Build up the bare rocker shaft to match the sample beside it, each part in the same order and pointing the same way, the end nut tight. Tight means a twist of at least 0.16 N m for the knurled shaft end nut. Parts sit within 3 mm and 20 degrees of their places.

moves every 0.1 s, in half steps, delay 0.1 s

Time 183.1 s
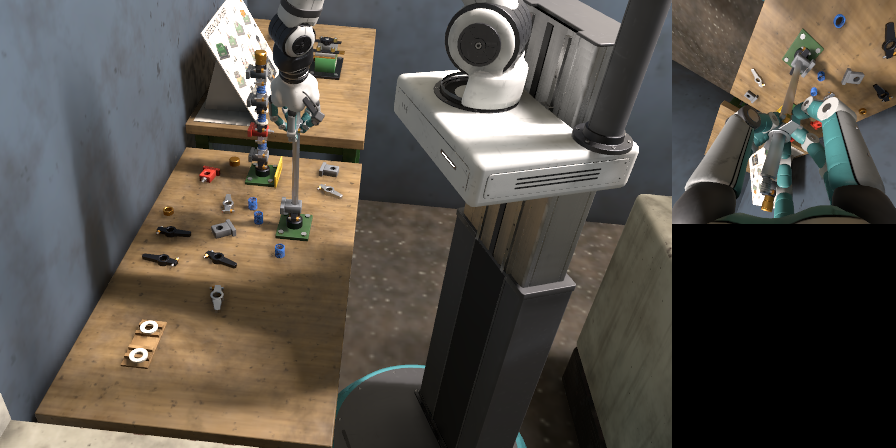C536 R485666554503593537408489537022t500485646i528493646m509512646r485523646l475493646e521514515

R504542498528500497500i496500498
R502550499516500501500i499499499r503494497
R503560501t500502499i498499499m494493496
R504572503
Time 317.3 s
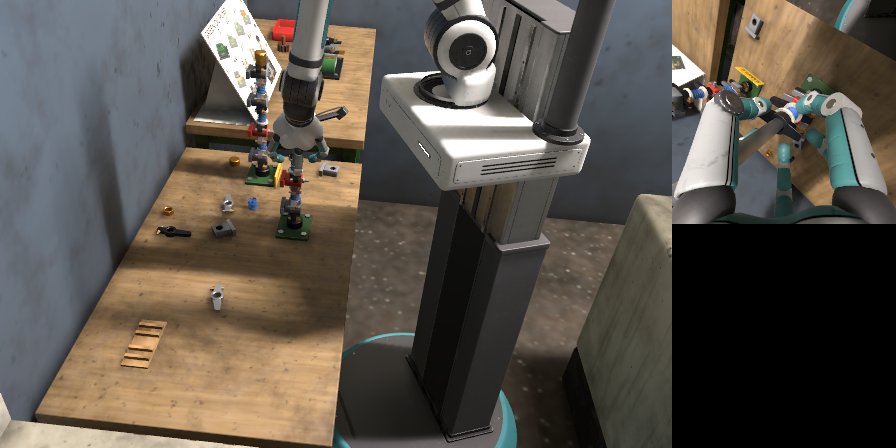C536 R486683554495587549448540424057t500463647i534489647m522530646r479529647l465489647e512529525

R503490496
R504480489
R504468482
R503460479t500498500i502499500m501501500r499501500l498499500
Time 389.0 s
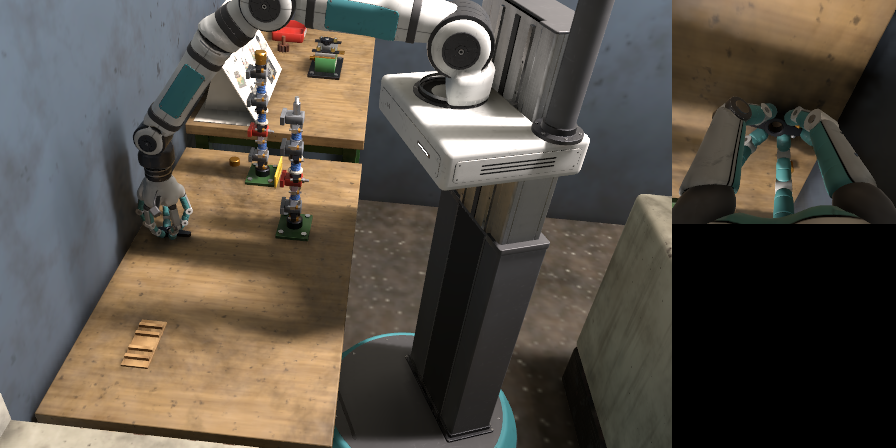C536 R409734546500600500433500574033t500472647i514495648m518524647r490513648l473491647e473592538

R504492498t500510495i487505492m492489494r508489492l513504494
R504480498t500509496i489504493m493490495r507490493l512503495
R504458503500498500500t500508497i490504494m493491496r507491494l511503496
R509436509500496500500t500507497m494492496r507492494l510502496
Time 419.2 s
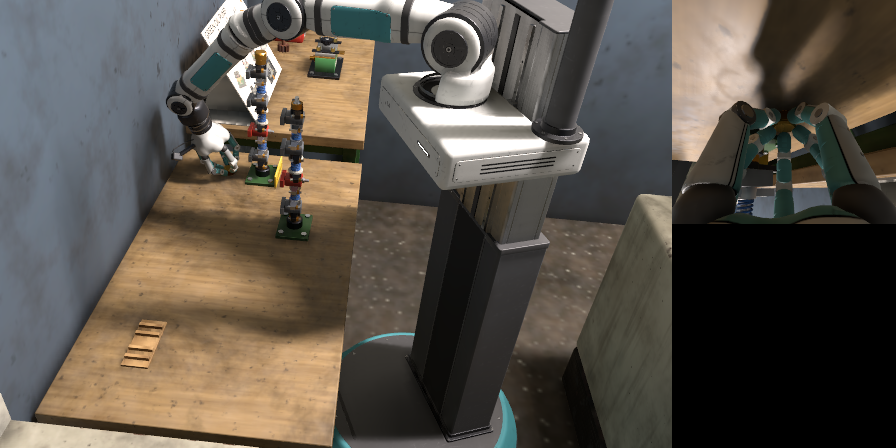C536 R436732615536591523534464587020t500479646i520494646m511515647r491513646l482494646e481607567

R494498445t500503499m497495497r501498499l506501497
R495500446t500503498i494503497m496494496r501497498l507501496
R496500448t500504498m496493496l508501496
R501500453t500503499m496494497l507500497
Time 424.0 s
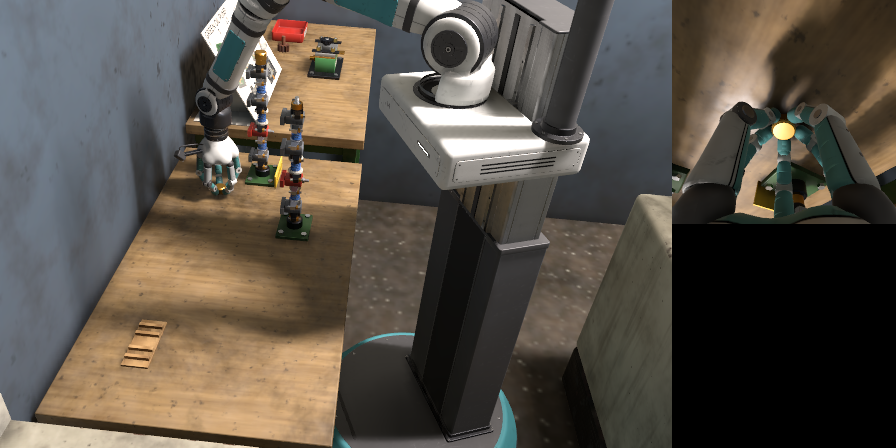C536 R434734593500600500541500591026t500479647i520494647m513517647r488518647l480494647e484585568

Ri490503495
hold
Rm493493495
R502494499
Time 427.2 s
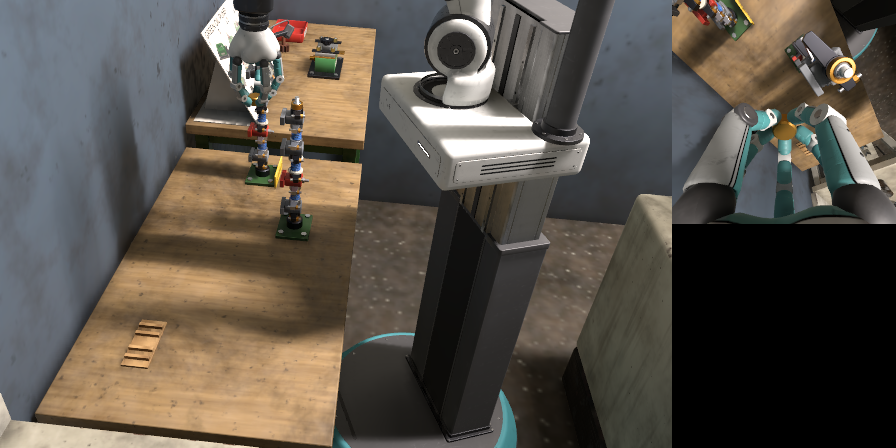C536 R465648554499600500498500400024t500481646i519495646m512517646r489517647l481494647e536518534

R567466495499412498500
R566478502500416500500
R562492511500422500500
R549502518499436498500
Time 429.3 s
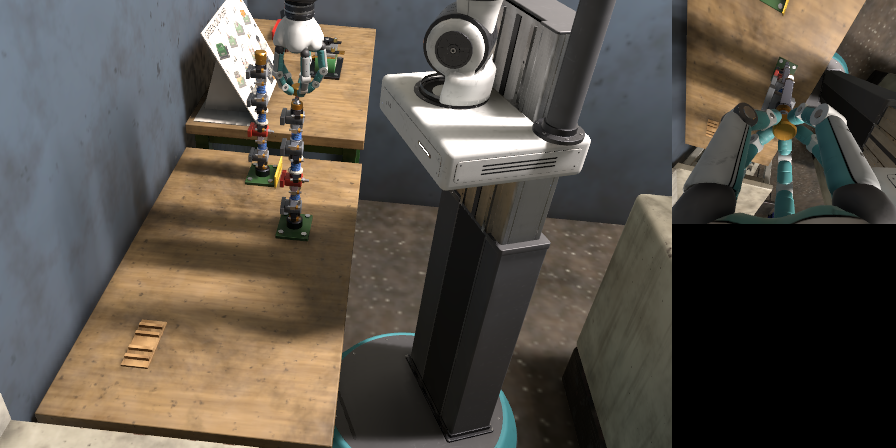C536 R486644557500600500582500442024t500481646i519495646m513517646r489517647l481494646e557515529

R500508500t501512494
R501510502t501512494
R501510502t501512494
R500508500t501512494i489504495
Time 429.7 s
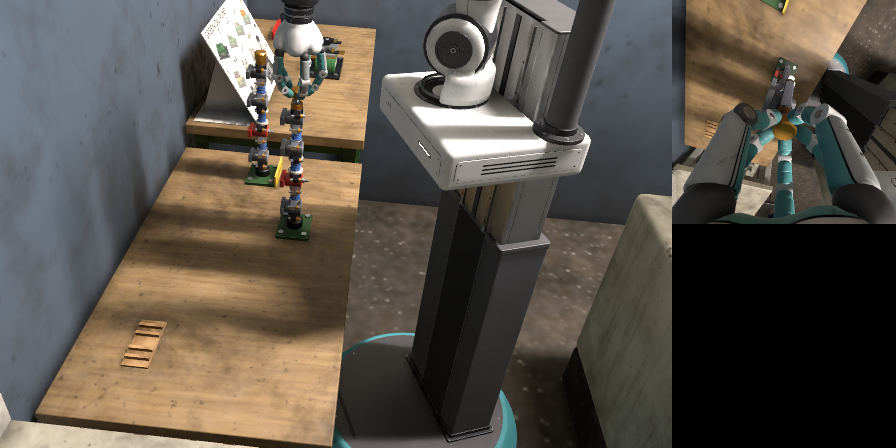C536 R485646557500600500582500442024t500481646i519495646m513517646r489517647l481494646e556515530

R500504500t501512493m489490493r512485489
Rt501512494
Rt501512494m490491494
Rt501512493
Rt501512494m489490493
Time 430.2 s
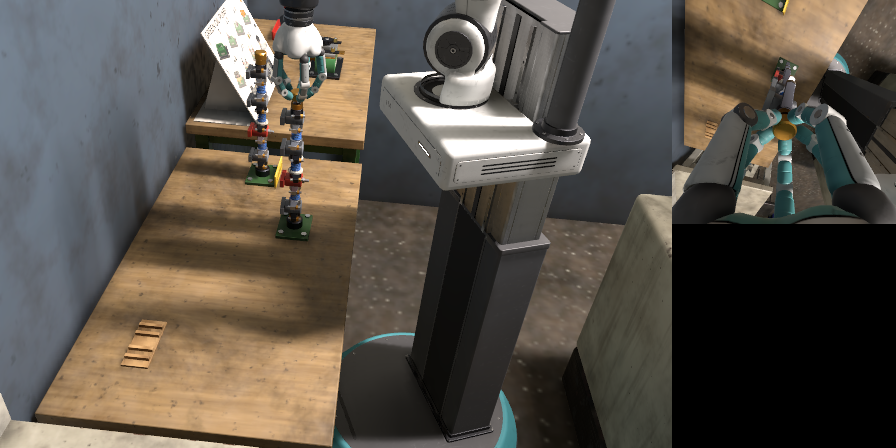C536 R485647557500600500582500442024t500481646i519495646m513517646r489517647l481494646e555515530

R503498501500506500500t502513493i487505493m488489492r513484488l516505491
R503498501500544500500t502514492i486505492m488488491r514483487l517505490
R503500501500584500500t502514492
R500500500500600500500t502514492m487488491
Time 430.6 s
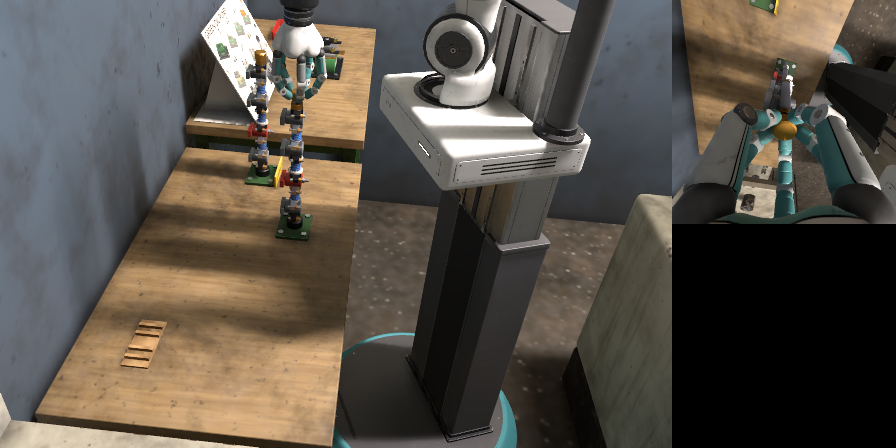C536 R485647557500600500566500425024t500481646i519495646m513517646r489517647l481495646e555515530

R502498499500604500500t502514492l518505490
R502498499498606501500t502514492
R502498499498604501500t502514492
R502500499500604500500t502514493
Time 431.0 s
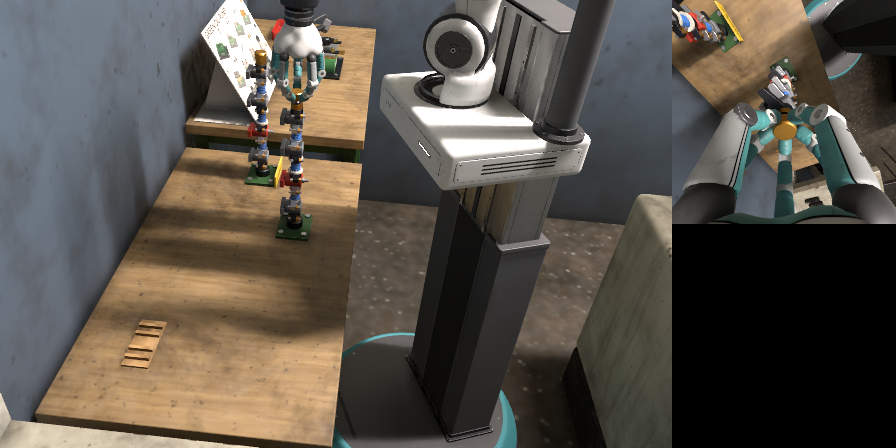C536 R485647557499600500494500400024t500481646i519494646m513517646r489517647l481495646e555515530

R500500500500604500500t502514493m488489492r514482487
R500500500500604500500t502514492m487488491
R500500500499606498500t502514492i486506493
R500500500498606501500t502514492l518504490
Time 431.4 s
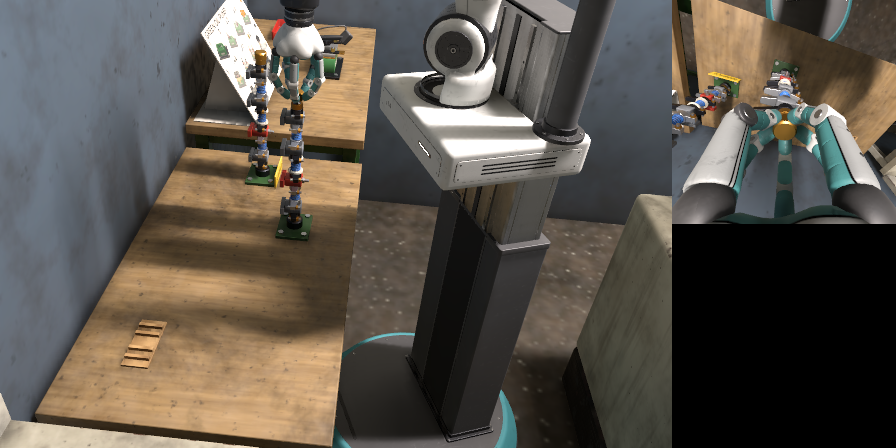C536 R485647557500600501425500434024t500481646i519494646m513517646r489517647l481495646e555515530

R499500498500604500500t502514493
R499498498500604500500t502514492
R499498498500604500500t502514492
R500498500500604500500t502514492
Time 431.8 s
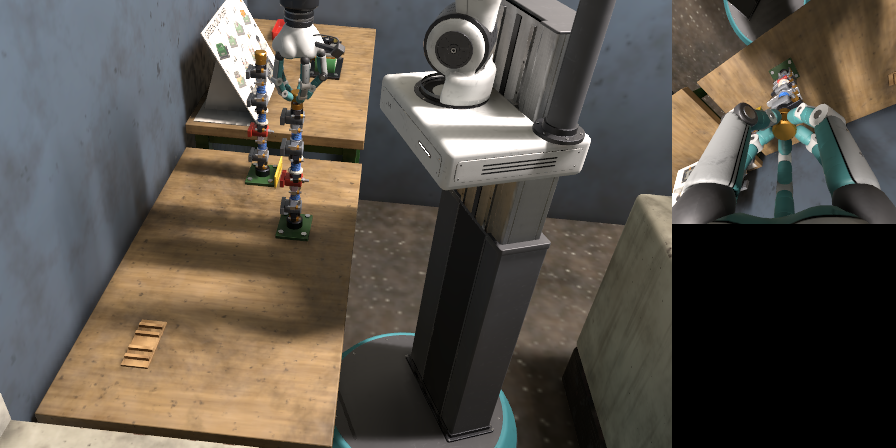C536 R486647557500600500400500507024t500481646i519494646m513517646r489517647l481495646e554515530

R498498501500604500500t502514492
R498498501500606500500t502514492m487490492
R500498500501606502500t502514493m487489492
R500498500501604502500t502514493
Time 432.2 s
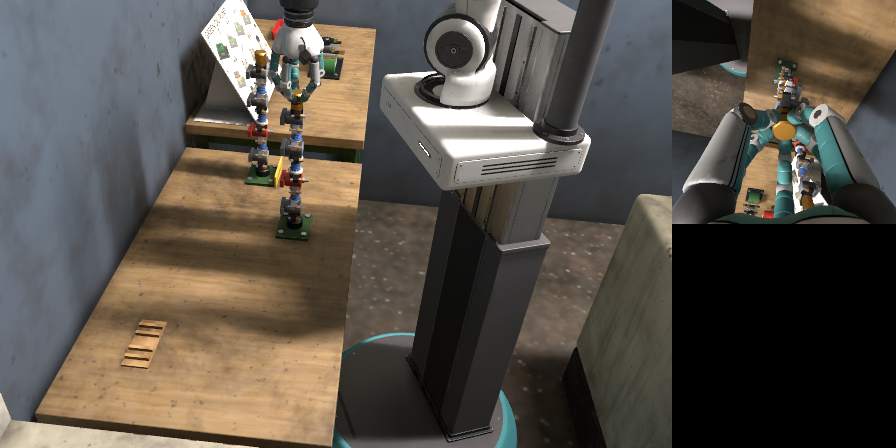C536 R485647557500600500435500576024t500481646i519494647m513517646r489517647l481495646e554515530

R501498502498604501500t502514492m487488491
R501500502498606501500t502514492
R501500502500606500500t502514492
R503500501500604500500t502514492
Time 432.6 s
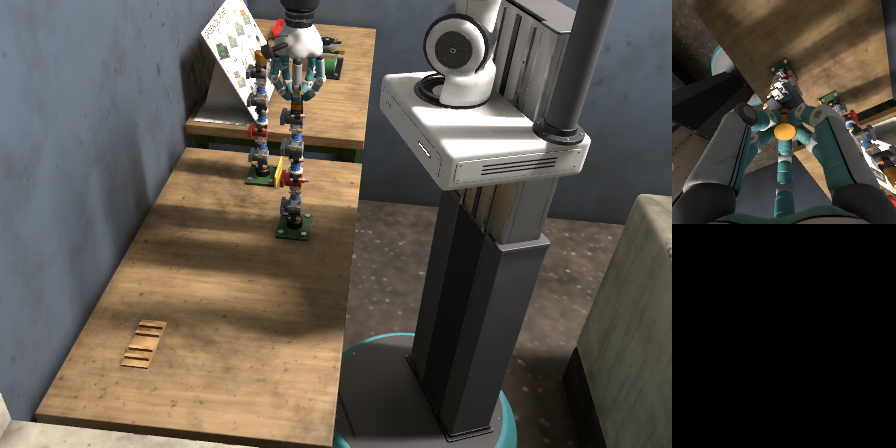C536 R485647557500600500509500600024t500481646i519494647m513517646r489517647l481495646e554515530

R503500501500604500500t502514492
R503500501500604500500t502514492i486507492m487489492r513482487
R503500501499604498500t502514492
R503500501499604498500t502514492m487489491
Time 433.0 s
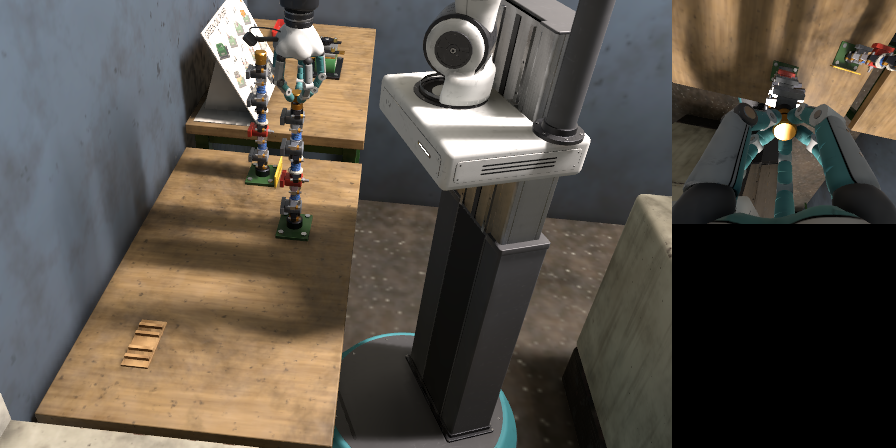C536 R485647557500600500577500564024t500481646i519495647m513517646r490517646l482495646e555515530

R503500501500606500500t502514492m487488491
R503500501500606500500t502514493
R503500501500578500500t502514493m487489492
R503500501500534500500t502514492m487489491
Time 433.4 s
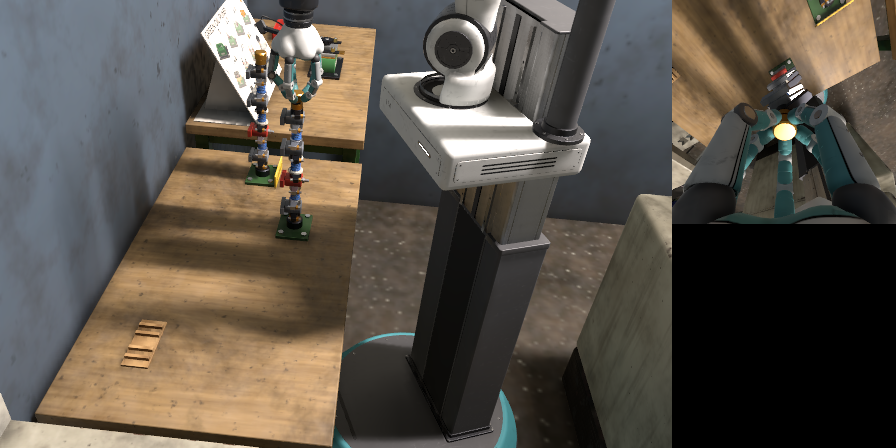C536 R485647557500600500600500492024t500481646i519495647m513517646r489517646l482495646e554515530

Rt502514492m487488491
Rt502514492
Rt502513493i487506493m488489492r513483488l517504491
Rt501506497i494503497m494495497r507491495l508502496
R504500500500496500500t500499500i499500500m499500500r500499500l501500500
R504500500500488500500i501500500m500501500r500501500l499500500
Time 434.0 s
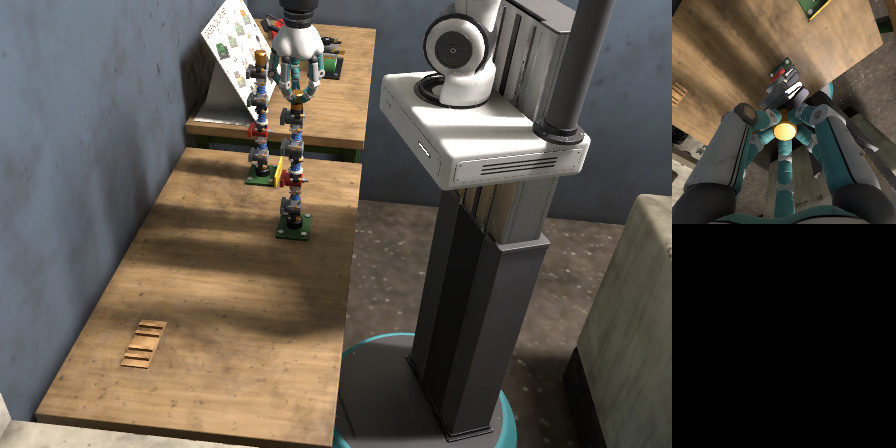C536 R485647557500600500599500484024t500481646i519495647m513517646r489517647l481495646e554515530

R503502501500480500500m500501500r500501500
R503502501500456500500t500500499i501500499m501501499r500501499l500501499
R503502501500422500500t500499499m501501499r500501499l499500499
R502500499500400500500t500495499i505498499m503504500r497504499l495499499
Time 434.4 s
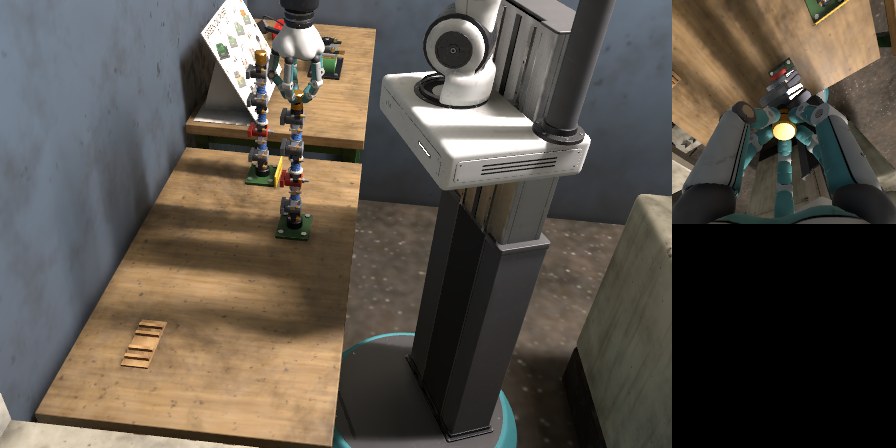C536 R485648557500600500600500503028t500478647i521494647m513518646r488519647l479494647e554515530

R502498499500394500500t500494500i506497500m503505501r496504500l493498500
R500498500500394500500t500495500m502503501l495498500
R499498503500394500500t500498501i502499501
R499498503500394500500
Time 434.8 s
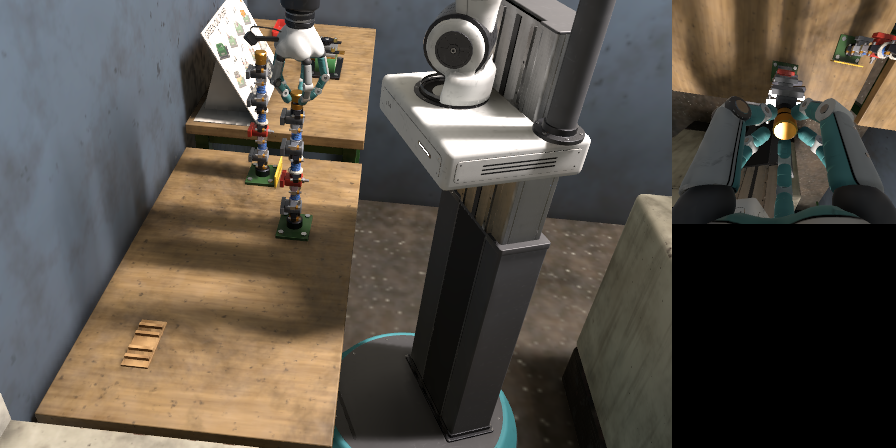C536 R486648556500600500569500572038t500472646i527492646m516522646r485522646l474492646e555515530

R501498502500394500500i499500500
R500498500500394500500
R500498500500394500500
R500500500500394500500
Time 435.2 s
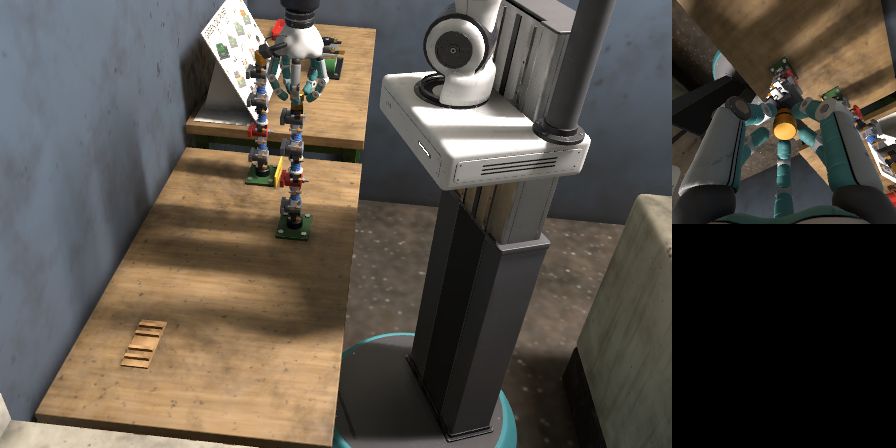C536 R485647557500600500496500600039t500472647i527492647m516522647r484522646l473491646e555515530

R501500502500394500500
R501500502500394500500
R501500502500394500500
R500500500502394499500
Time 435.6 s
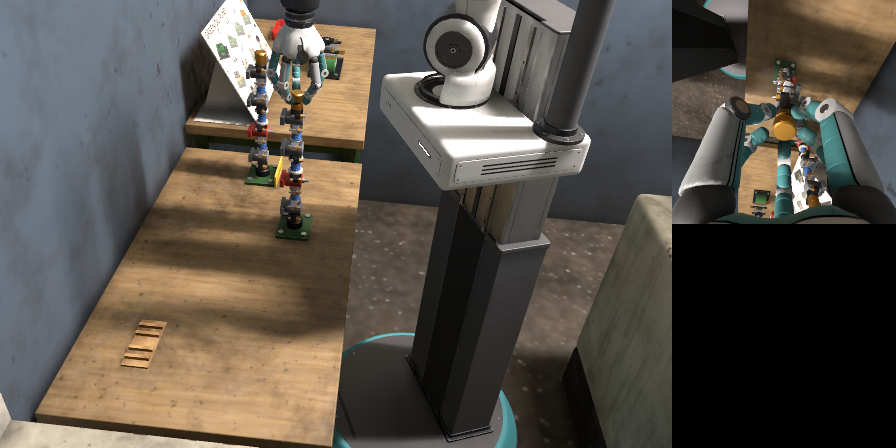C536 R485647557499600500425500567039t500472647i526492647m516522647r484522646l473491646e555515530

R500498500502394499500
R500498500500394500500
R500500500500394500500
R500500500500394500500
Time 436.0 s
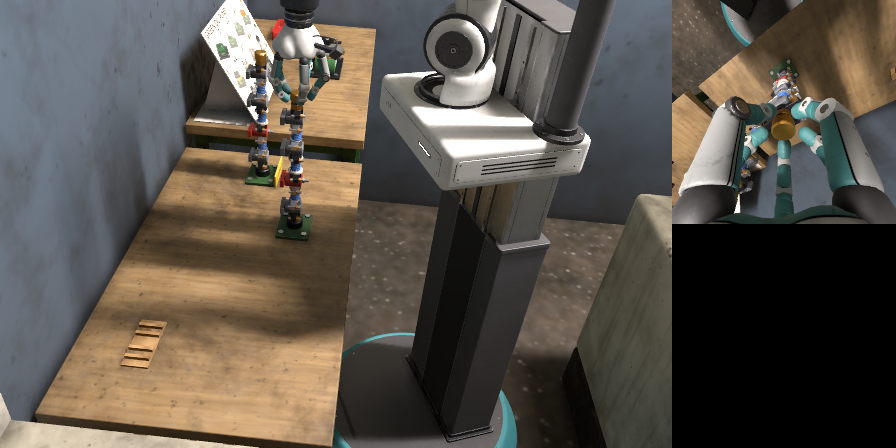C536 R485647556500600500400500492039t500472647i526492647m516522647r484522646l473491646e554515530

R501500502500394500500
R501500502500396500500
R501500502500394500500
R501498502500394500500
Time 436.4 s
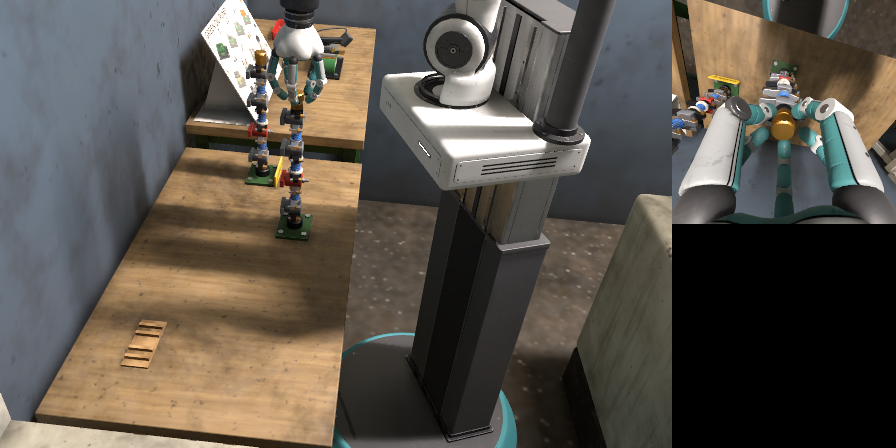C536 R485648557500600500436500423039t500472647i526492647m516522647r484522646l473491646e554515530

R501498502500394500500
R502500499500394500500
R502500499500394500500
R501500502501394502500
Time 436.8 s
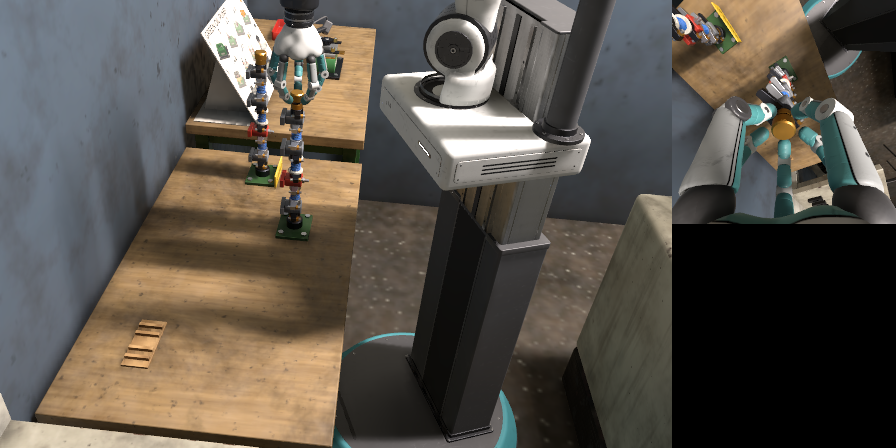C536 R485648557500600500511500401039t500472647i526492647m516522647r484522646l473491646e554515530

R501500502501394502500t500501500i499500500l499500501
R500500500500416500500t500505500i496501500m498497500r502497500l503501501
R500498500500448500500t500506500i495502500m497496500r502496500l504501500
R501498502500472500500t500506500i495502500m497496500r502496500l506502500
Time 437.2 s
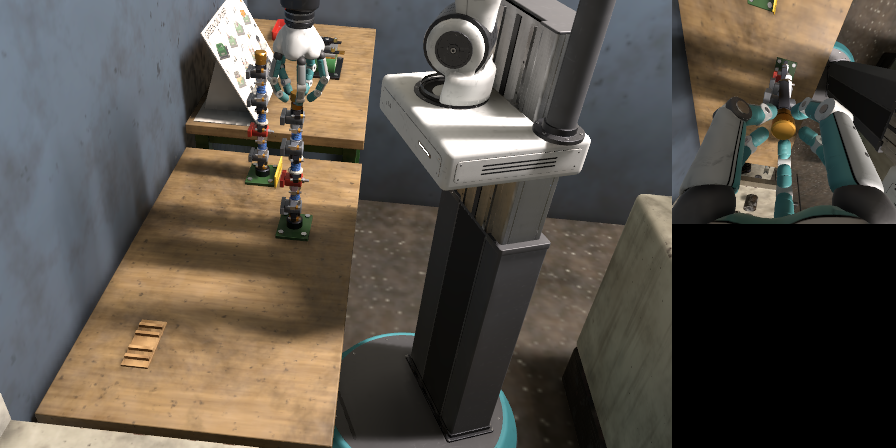C536 R485648557500600500575500434037t500474647i525492647m516522647r484522646l473491647e554515530

R503498501500486500500t500506500i495502500m497496500r503496500l506502500
R502500499500494500500t500501499i494502500m497496500r503496500l505502500
R502500499i497501500m497496500r503496500l506502500
Rt500503499i497500499m499499500r500499500l502500500
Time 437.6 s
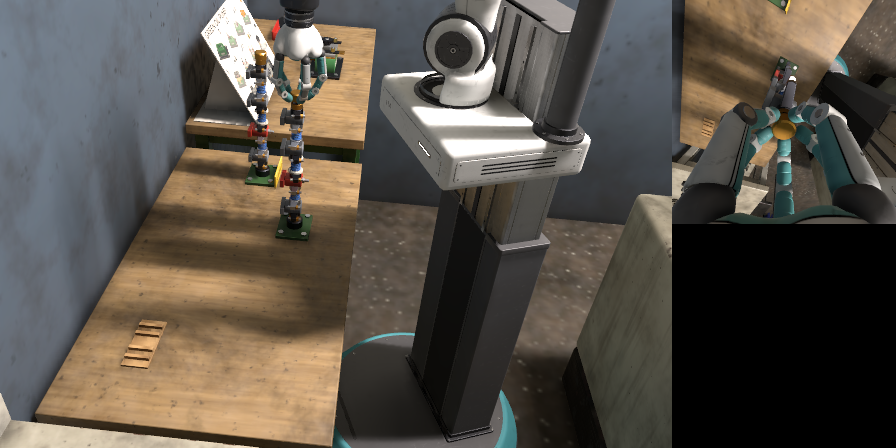C536 R485647557500600500584500446027t500478648i521494648m513517647r487517647l479493647e554515530

Rt500509497i491503495m496494496r504495497l508502496
Rt500514494i484505491m491488492r508489492l515505491
R502500499500528500500t500516492i480507488m489485489r511486489l519506488
R502500499500570500500r511486490l518506489
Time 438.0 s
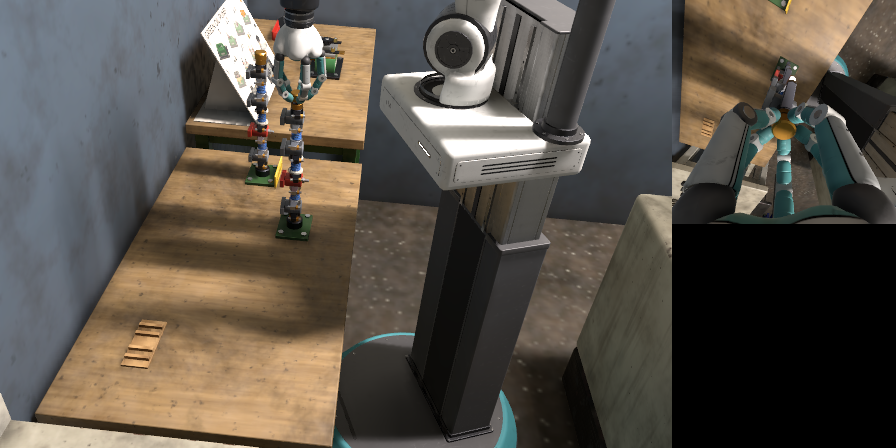C536 R485648557500600500582500443024t500479647i520494647m512516647r488516646l481494647e554515530

R502500499500596500500i480506489r510487491
R503498501500602500500l517505490
R503498501500604500500
R502498499500606500500
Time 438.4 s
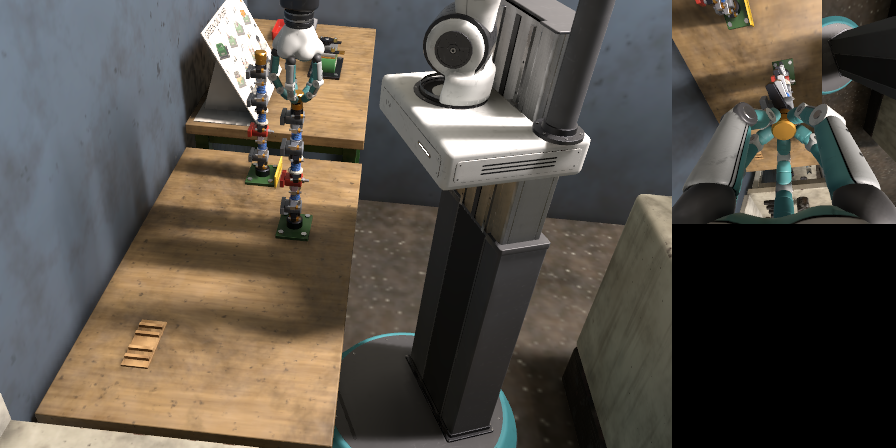C536 R485648557500600500527501404023t500479647i519494647m512516646r488516646l481494647e554515530

R502498499498604501500
R502498499498604501500
R502498499500604500500
R502498499499604498500i482505489l519504489
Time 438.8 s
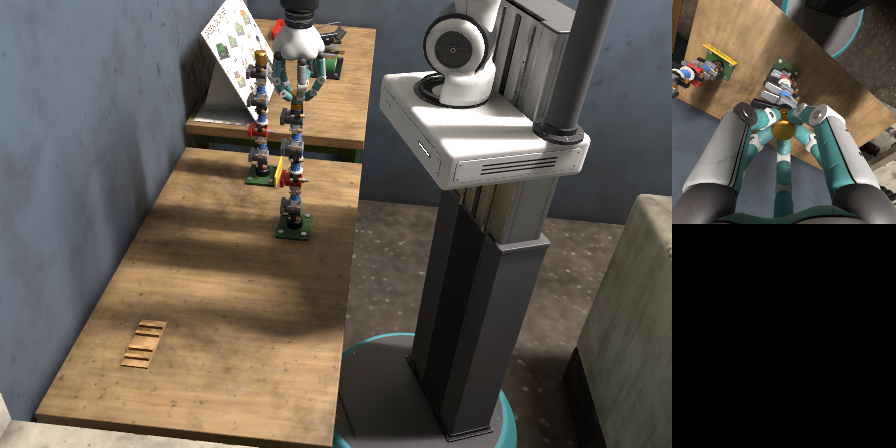C536 R485648557500600500451500413023t500479647i519494647m512516646r488516646l481494647e554515530

R503498501498604501500
R503500501498604501500
R503498501500604500500
R502498499500604500500
